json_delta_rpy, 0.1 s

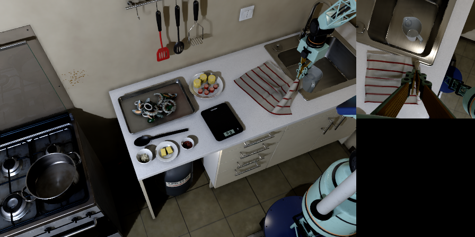R 663 -146 210, -2 0 -100, -98 -19 2, 2. Base. Camera -175 874 1537, 52 -17 -84, -36 -93 -3

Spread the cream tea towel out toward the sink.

{"arm": {"position": {"x": 23.8, "y": 4.7, "z": 2.2}, "grip": 0.00}}
